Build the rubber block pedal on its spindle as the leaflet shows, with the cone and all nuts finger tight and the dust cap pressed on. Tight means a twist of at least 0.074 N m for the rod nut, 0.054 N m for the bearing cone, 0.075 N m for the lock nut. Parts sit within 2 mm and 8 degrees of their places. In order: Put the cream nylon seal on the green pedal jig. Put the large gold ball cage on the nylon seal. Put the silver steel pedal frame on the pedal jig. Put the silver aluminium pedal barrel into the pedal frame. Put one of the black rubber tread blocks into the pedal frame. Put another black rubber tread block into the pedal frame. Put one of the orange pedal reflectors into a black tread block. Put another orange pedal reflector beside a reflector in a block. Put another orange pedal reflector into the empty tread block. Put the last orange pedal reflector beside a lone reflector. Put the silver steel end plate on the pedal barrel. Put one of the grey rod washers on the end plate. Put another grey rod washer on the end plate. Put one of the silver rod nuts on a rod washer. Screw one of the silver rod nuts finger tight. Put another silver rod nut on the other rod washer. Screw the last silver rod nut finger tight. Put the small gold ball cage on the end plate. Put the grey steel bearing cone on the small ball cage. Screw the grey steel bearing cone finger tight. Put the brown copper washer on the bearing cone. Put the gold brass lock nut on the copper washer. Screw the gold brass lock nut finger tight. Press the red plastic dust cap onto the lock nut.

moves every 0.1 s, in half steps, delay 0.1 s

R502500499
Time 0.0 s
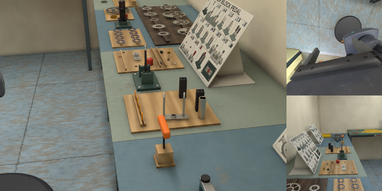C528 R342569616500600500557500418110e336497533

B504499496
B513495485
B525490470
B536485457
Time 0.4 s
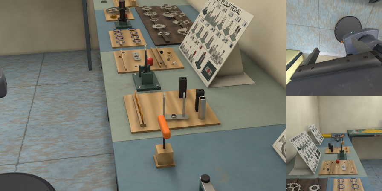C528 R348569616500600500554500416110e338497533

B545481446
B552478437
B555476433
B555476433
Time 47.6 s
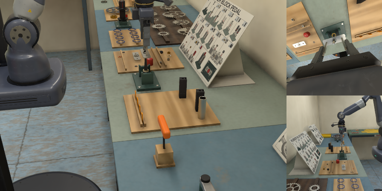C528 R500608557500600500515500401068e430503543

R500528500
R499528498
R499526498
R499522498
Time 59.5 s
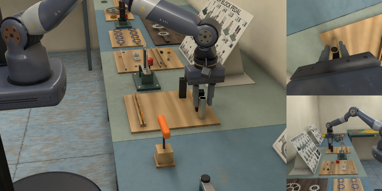C528 R544635488500600500401500484033e471541512

hold
R498498501500500500496
hold
hold
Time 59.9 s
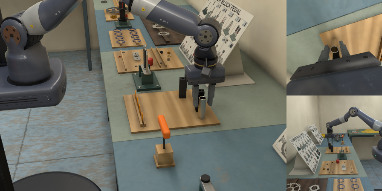C528 R544635488500600500401500484032e471541512

hold
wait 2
R497498499500500500496
hold
R497498499500500500496
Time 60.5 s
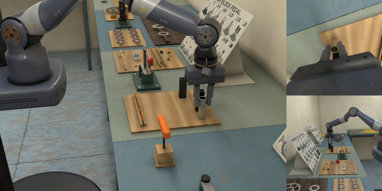C528 R544635488500600500401500484028e471541512

hold
R498500501500500500496
hold
R498500501500500500496
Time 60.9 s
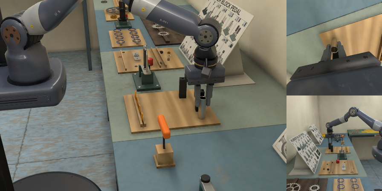C528 R544635488500600500401500484022e471541512

hold
R498500501500500500496
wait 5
R498484501
R498466501
R500446500
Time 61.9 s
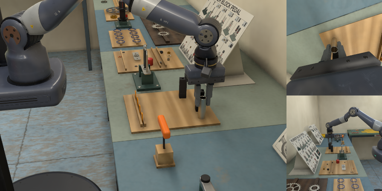C528 R544634488499600500401499484022e471541513

R499436498
R497424499
R496418501
R491418511
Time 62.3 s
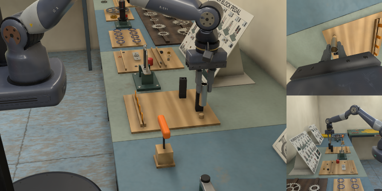C528 R544621488500600500401500484022e468536513

R482422524
R469440540
R459458554
R455472566
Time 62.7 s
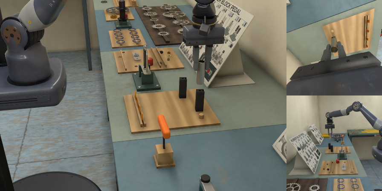C528 R540605493500600500401500484022e462527517

R456478571
R455480573
R453480573
R453480573
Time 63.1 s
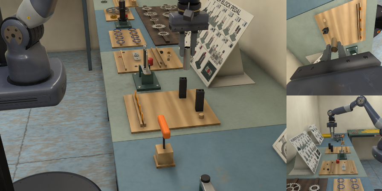C528 R531600509500600500401500484022e452516525

R451480571
R453480570
R450478570
R452478568
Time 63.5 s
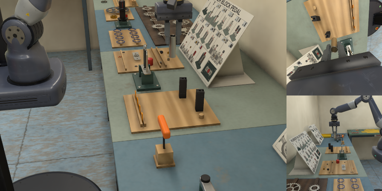C528 R521596525500600499401500484022e442509532

R455478569
R456480568
R456482568
R457490565
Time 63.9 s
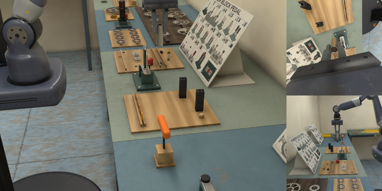C528 R511592540500600499401500484022e432503538

R459498561
R467502551
R473504542
R480504531
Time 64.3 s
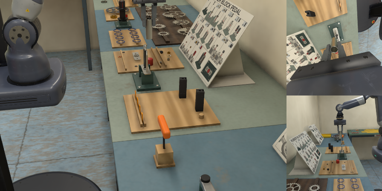C528 R502591553500600499401500484022e425501541

R486504519
R494502509
hold
hold
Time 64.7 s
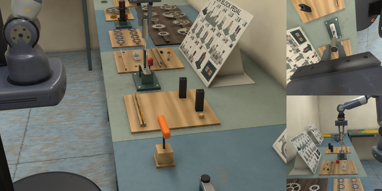C528 R499592558500600500401500484022e423501542

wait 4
R499500498
hold
hold
hold
R499508496
R500516493
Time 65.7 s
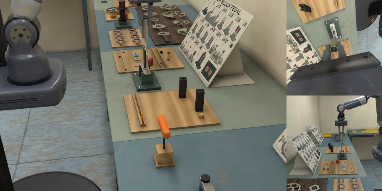C528 R500592558500600500401500484022e423501542

R500522493
R499528496
R499532498
R496536498
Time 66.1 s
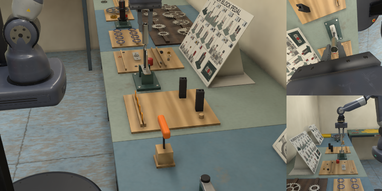C528 R500598557499600500401499484022e425501543

R499538498
R501538497
R501538497
R499538498
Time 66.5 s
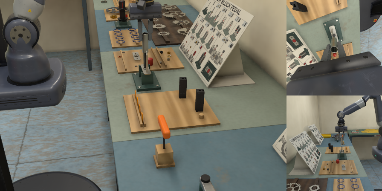C528 R500606557499600500401499484022e429503543

R500534500
R500530500
R501526497
R499522496
